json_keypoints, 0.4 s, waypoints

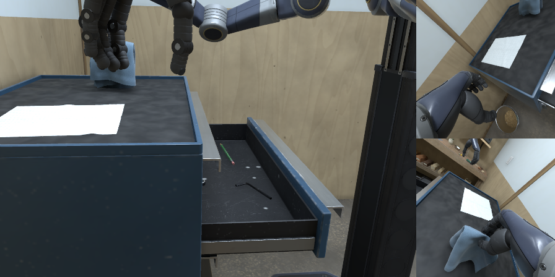R 628 -104 318, 5 19 -98, 29 94 20, 6, tips 15 30 125, 22 51 126, 4 52 126, -12 47 122, -28 49 110. L 500 419 334, 0 0 -100, -88 48 0, 60, tips 15 -9 124, 21 -84 125, 4 -84 125, -13 -85 122, -27 -87 109. Camera 471 818 373, -10 -95 -31, -100 9 2
{"right": {"points": [621.8, -126.9, 435.8, 623.9, -116.4, 315.6, 631.5, -92.0, 320.6], "thumb": [15.4, 30.4, 125.0], "index": [21.8, 51.0, 125.6], "middle": [3.9, 51.9, 125.7], "ring": [-12.4, 47.3, 122.0], "little": [-27.9, 48.9, 109.6]}, "left": {"points": [499.8, 418.5, 454.2, 464.7, 437.7, 334.2, 534.8, 399.3, 334.2], "thumb": [15.0, -9.2, 124.3], "index": [21.2, -84.0, 125.4], "middle": [3.9, -84.2, 125.2], "ring": [-12.8, -84.5, 121.6], "little": [-27.4, -86.9, 109.3]}}

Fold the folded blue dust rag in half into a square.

{"right": {"points": [604.7, -174.6, 414.2, 618.7, -130.1, 303.2, 624.4, -113.3, 312.4], "thumb": [16.4, 46.3, 120.5], "index": [20.4, 42.1, 122.1], "middle": [4.3, 47.6, 123.4], "ring": [-12.4, 47.1, 121.9]}, "left": {"points": [499.9, 418.1, 454.1, 464.7, 437.4, 334.1, 534.9, 398.9, 334.1], "thumb": [15.0, -8.6, 124.3], "index": [21.2, -84.5, 125.0], "ring": [-13.3, -83.9, 122.0], "little": [-28.2, -86.6, 109.0]}}
